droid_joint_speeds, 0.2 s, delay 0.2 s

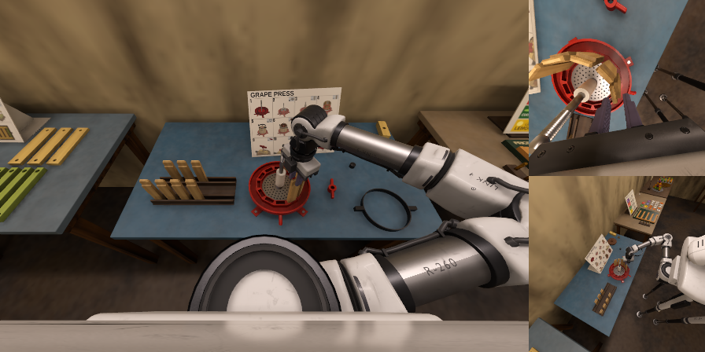R joints 83 102 -90 131 -82 82 107, 586 -101 969, 1 0 -100, -85 -52 -1, 22. Torso joints 684. Base. Head 0 54. Camera 243 0 1465, 58 0 -81, 0 -100 0

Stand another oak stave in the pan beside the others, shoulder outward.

[-0.82, 0.01, 0.06, -0.15, 0.09, 0.10, -0.79, 0.71, 0.000, 0.000, 0.000, 0.00, 0.00, 0.00]
